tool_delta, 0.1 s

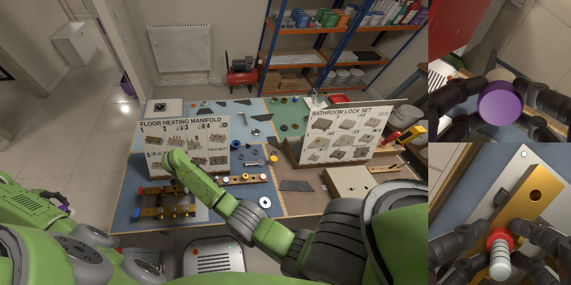R -138 755 278, 0 100 0, 69 -1 -72, 18, tips 18 -17 147, 18 17 147, -18 17 147, -18 -17 146. L -579 644 138, 0 100 0, -60 0 80, 21, tips 18 19 145, 18 -18 145, -18 -17 145, -18 18 145. Base. Head -6 54. Camera 844, 0 81 58, 100 0 0

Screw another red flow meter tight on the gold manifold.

R500500500501500500501t500500500i500501500m500500500r500500500 L500500500500500500485t499484493i508525489m508523490r508475488 B500500500
